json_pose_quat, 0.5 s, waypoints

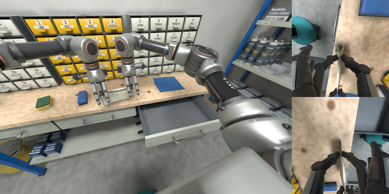R 625 -110 963, 2 0 -100, -100 -2 -2, 0, tips 0 -9 146, 23 82 144, 0 8 147, -23 82 144. L 618 52 964, 1 0 -100, 100 2 1, 0, tips 0 10 145, 23 -78 145, 0 -8 147, -23 -78 145. Base. Camera 129 -29 1309, 70 -26 -66, -35 -94 0
{"right": {"position": [0.625, -0.110, 0.963], "rotation": [0.007, -0.714, 0.700, -0.005], "gripper": 0.000, "thumb": [0.000, -0.009, 0.146], "index": [0.023, 0.082, 0.144], "middle": [0.000, 0.008, 0.147], "ring": [-0.023, 0.082, 0.144]}, "left": {"position": [0.618, 0.052, 0.964], "rotation": [0.004, 0.700, 0.714, 0.004], "gripper": 0.000, "thumb": [0.000, 0.010, 0.145], "index": [0.023, -0.078, 0.145], "middle": [0.000, -0.008, 0.147], "ring": [-0.023, -0.078, 0.145]}, "base": [0.000, 0.000, 0.000]}

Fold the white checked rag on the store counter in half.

{"right": {"position": [0.537, -0.101, 0.939], "rotation": [0.000, -0.678, 0.735, 0.001], "thumb": [0.000, 0.003, 0.140], "index": [0.023, 0.079, 0.144], "middle": [0.000, -0.010, 0.139], "ring": [-0.023, 0.080, 0.144]}, "left": {"position": [0.552, 0.060, 0.927], "rotation": [-0.001, 0.738, 0.675, -0.002], "thumb": [0.000, -0.001, 0.140], "middle": [0.000, 0.008, 0.140]}}
